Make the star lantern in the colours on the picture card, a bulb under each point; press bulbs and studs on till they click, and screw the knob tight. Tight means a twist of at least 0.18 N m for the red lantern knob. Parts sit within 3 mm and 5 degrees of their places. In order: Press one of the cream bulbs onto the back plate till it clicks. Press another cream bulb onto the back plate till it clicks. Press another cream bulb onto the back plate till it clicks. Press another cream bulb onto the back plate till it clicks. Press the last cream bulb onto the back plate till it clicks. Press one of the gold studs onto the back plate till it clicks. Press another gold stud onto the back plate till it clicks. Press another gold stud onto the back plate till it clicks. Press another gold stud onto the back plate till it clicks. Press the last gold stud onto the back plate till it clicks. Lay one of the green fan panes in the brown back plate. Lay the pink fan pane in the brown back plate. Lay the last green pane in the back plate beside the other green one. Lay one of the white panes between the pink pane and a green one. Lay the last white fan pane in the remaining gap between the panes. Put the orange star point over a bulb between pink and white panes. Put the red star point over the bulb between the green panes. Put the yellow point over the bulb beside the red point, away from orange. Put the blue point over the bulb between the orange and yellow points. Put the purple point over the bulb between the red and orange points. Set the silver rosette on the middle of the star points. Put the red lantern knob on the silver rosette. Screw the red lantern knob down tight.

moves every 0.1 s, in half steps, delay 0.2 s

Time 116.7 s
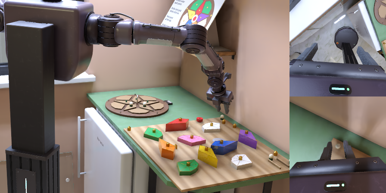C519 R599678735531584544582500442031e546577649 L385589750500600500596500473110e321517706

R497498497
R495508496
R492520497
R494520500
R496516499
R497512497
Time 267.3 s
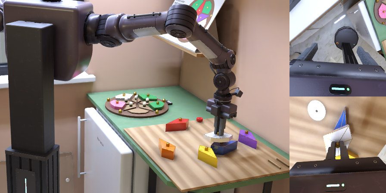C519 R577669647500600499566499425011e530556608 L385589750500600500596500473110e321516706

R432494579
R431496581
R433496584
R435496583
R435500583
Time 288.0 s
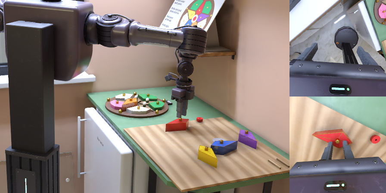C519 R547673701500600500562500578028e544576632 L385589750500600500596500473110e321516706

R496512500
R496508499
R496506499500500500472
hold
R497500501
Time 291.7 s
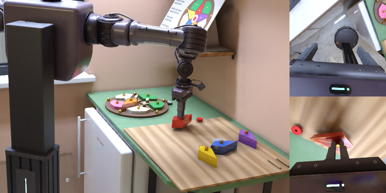C519 R546673701499600500444500417011e544576633 L385589750500600500596500473110e321516706

R500476494500526500500
R496460499500516500500
R490454511500508500500
R483456530
R471466560
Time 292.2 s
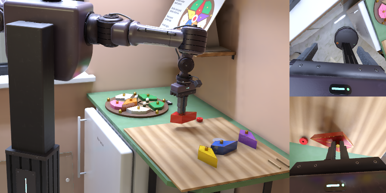C519 R546667701499600500423500436011e544576631 L385589750500600500596500473110e321516706

R464478585e515476591 Le501500503
R461488594
R460490596
R454498590
R451496591
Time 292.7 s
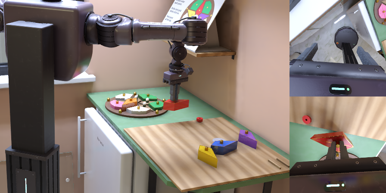C519 R538660721499600500423499436011e546571648 L385589750500600500596500473110e321516706

R451498591
R455498592
R456498590e464494598
R455496592e456494595
R454496594e445498597
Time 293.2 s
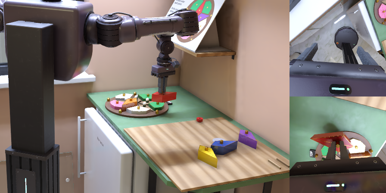C519 R526661747499600500423499436011e542568676 L385589750500600500596500473110e321516706

R453500593e438502592
R458508585
R468516569
R483524541
R494524515
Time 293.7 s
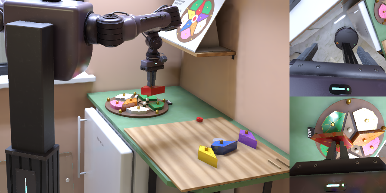C519 R514662773499600499423499436011e526568702 L384589750500600500596500473110e321517706

R500516500
hold
R501498496
hold
R499500497
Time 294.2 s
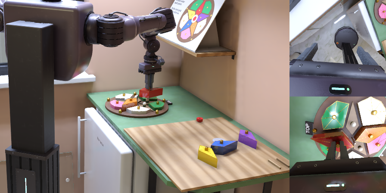C519 R512666777499600500423500436011e521571707 L384589750500600500596500473110e321517706

R498510495
R498518495501502498500
R498520495
R498518495
R498520495
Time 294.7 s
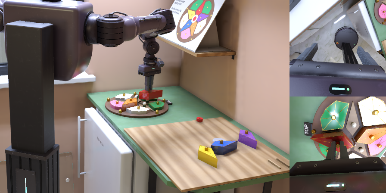C519 R512669776500600500423500436011e521572707 L384589750500600500596500473110e321517706

R498522495
R499516497
R501508498
R499506497
R499508497
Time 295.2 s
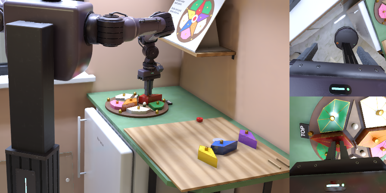C519 R512675776500600500423500437011e520576708 L384589750500600500596500473110e321517706

R501508498
R501504498
R501502498
hold
hold
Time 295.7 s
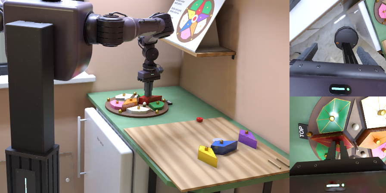C519 R512676776500600500423500436011e520577708 L384589750500600500596500473110e321517706

R501498498
hold
hold
hold
R499498497
hold
hold
hold
R499498497500500500514
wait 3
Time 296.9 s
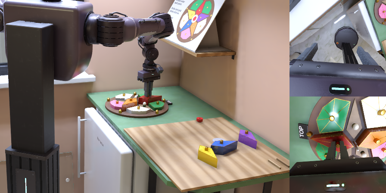C519 R512676776500600500423500436011e520577708 L384589750500600500596500473110e321517706

hold
hold
R502496494
R502486488502502501500
R506478477502504501500
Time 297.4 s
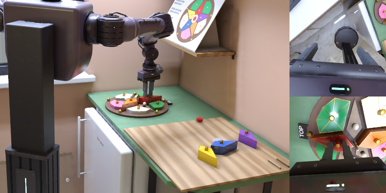C519 R512676776500600500423500436025e520577708 L384589750500600500596500473110e321517706

R517478449500510500500
R528484423500516500500
R533490406500518500500
R534494397499520502503
R534500397499522502500
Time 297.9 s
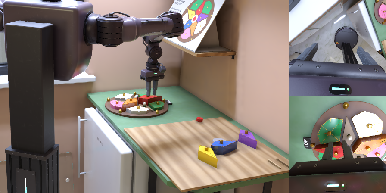C519 R517672763500600501417501444025e530574698 L384589750500600500596500473110e321517706

R533502399499522502500e538496416 Le505498504
R535502400497520501500
R535498400498520499500
R534498395500520500500
R533496395500520500500
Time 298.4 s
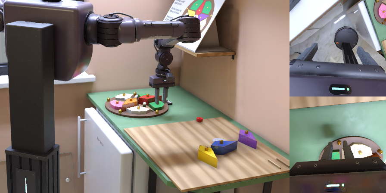C519 R527672735500600501408500462028e543573672 L384589750500600500596500473110e321516706

R532498397498520499500
R533498399498520499500
R533498399500520500500
R534498402500522500500
R534500402500522500500
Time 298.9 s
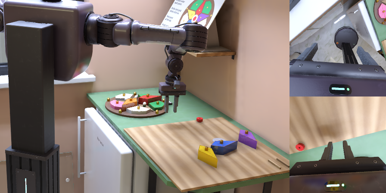C519 R537672707500600501402500481028e546575642 L385589750500600500596500473110e321516706

R533504399500520500500e461512409
R537504401498520499500e458512416
R538502403500520500500e457498426
R538500403500520500500e456486435
R537498401498522499500
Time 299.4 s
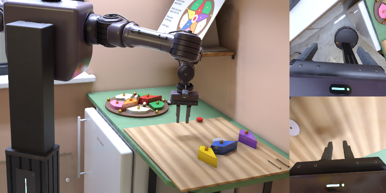C519 R548672679500600501400500501028e536578613 L385589750500600500596500473110e321516706

R535498400500522500500
R530500396500520500500
R531498399500520500500e452494457
R532498403500520500500e458498463
R532498407498520499500e466498470
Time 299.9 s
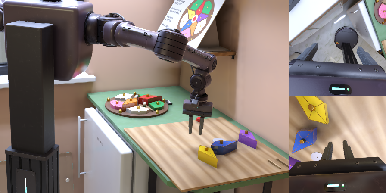C519 R558673651500600501402499521028e522574596 L385589750500600500596500473110e321516706

R529498415498518499500
R520500439500512500500
R511500464501506498500
R502500484
R498500495
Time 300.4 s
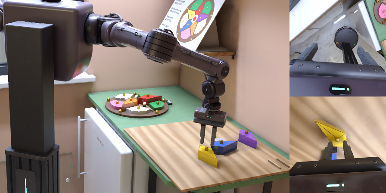C519 R566673630499600501407499536028e513573589 L385589750500600500596500473110e322516706

hold
hold
R494504498
R491512497
R492512499
R496510500
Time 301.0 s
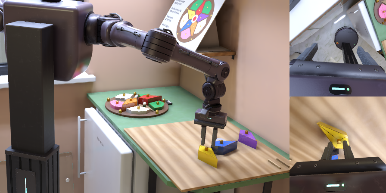C519 R566674629500600501407500537028e513573588 L385589750500600500596500473110e322516706

R498508499
R497506497500500500472
R497504497
R497502497
hold
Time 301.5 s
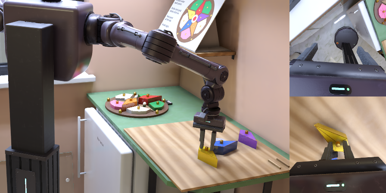C519 R565677629500600500407500537028e513573588 L385589750500600500596500473110e322516706

hold
hold
hold
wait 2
R498478499
R498456499
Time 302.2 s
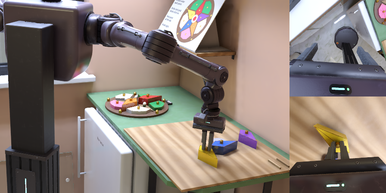C519 R565677628500600500407500537011e513574588 L385589750500600500596500473110e322516706

R496452499
R497458497500494500500e497464501
R496472499500484500500
R497486501500474500500
R500494500500460500500
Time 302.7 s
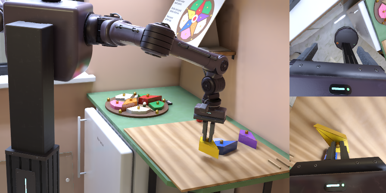C519 R565667628500600500406500533011e511568588 L384589750500600500596500473110e322517706

R499498497500446500500
R498498499500436500500
R498498499500428500500e503486503
R496498499500426500500
R496498499501426498500
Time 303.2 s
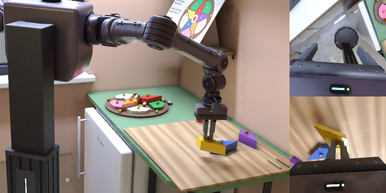C519 R565666628500600500401500485011e513563589 L385589750500600500596500473110e322517706

R496498499501426498500
R499498497500426500500
R499498497500426500500e507484509
R496498499500426500500
R496498499500424500500
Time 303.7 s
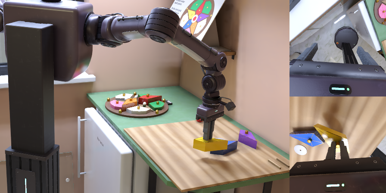C519 R565666628500600500436500423011e514557592 L385589750500600500596500473110e322517706

R498498499500424500500e507482511
R498498499500426500500
R498498499501426498500
R499498497501424498500
R497498497500426500500e506484513
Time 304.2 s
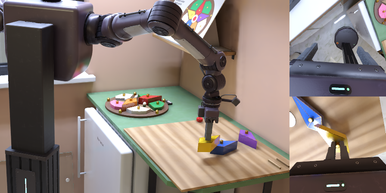C519 R565666628500600499504499400011e516552595 L385589750500600500596500473110e322516706

R496498499500434500500
R499498497500442500500
R500498500500452500500
R499496502502462501500
R497488501502472501500e497494501
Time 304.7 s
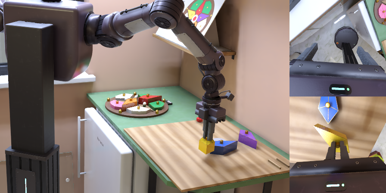C519 R565666628500600499563499422011e518547599 L385589750500600500596500473110e322516706

R494478504500482500500
R485476522
R475480544500498500500
R467488571
R460498590
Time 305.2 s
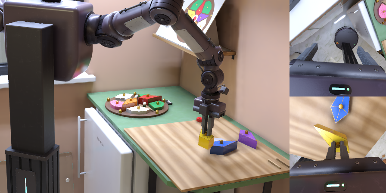C519 R564662632500600500576500435011e517544599 L385589750500600500596500473110e322516706

R458500595e532526516
R461496594e535530520
R459494598e541532528
R456494601
R455498598
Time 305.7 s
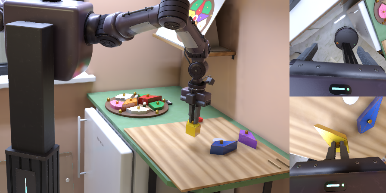C519 R553661658500600500576500436011e523548603 L385589750500600500596500473110e322516707

R456502595
R456500595
R456498597
R456500595
R457502593
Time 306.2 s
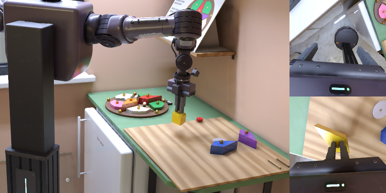C519 R542661685500600500576500436011e537560617 L385589750500600500596500473110e321516706

R453500591
R453498587
R464498570e511536579 Le501500503
R475498550e507510562
R481496544e504500553
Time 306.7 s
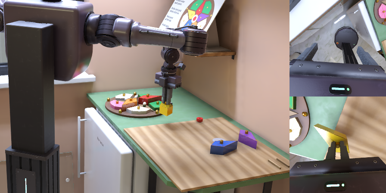C519 R530662711499600500576500436011e545578639 L385589750500600500596500473110e321516706

R484498539e501500554
R479498552e498500568
R466500579e492502595
R458498597e484494613
R457494599e476482611
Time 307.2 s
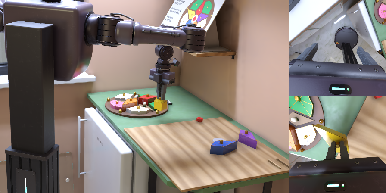C519 R524662725500600500576500435011e546579655 L385589750500600500596500473110e321517706

R456494595e467470605 Le502498505
R459496594e457464604 Le500500504
R460496596e447460602
R458500597e431464605
R455502598e423474597
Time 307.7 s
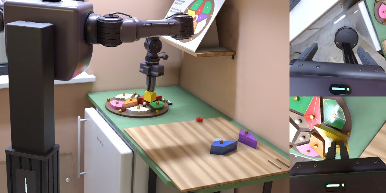C519 R513662753500600499576500436011e538573685 L384589750500600500596500473110e321517706

R456502597
R458504591
R460516579
R470524559
R485528529
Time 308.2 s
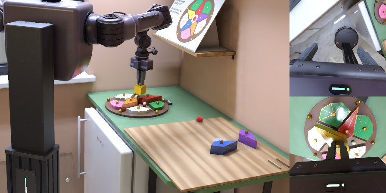C519 R501663781500600499576500436011e517569710 L384589750500600500596500473110e321517706

R498522506
R503508497
hold
hold
hold
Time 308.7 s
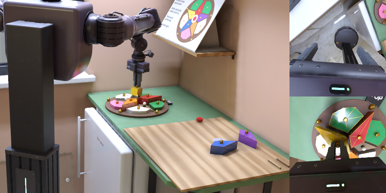C519 R498668787500600500576500436011e507574717 L384589750500600500596500473110e321517706

hold
hold
R502500494
hold
R500498494
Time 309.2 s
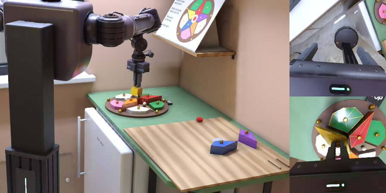C519 R498668787500600500577500436011e507574717 L384589750500600500596500473110e321517706

hold
hold
R500506494
R498514489501500498500
R498518489
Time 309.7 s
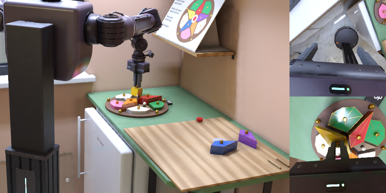C519 R498668787500600500577500436011e507574717 L384589750500600500596500473110e321517706

R499518491
R500516494
R501514496
R499510497
R500510496
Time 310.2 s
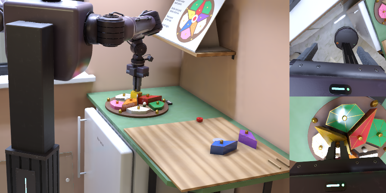C519 R498674785500600500576500436011e508576716 L384589750500600500596500473110e321517706

R500508496
R502508494
R502508494
R502510494
hold
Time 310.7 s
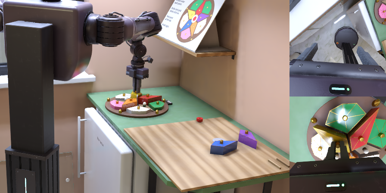C519 R498675785500600500576500436011e508577717 L384589750500600500596500473110e321517706

hold
hold
hold
R500498496501500498514
R500500496501500498513
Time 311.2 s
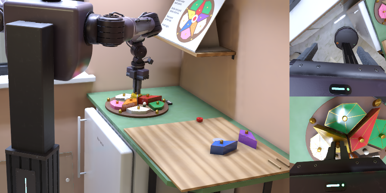C519 R498677785500600500577500436011e507578717 L384589750500600500596500473110e321517706

hold
hold
hold
hold
hold
hold
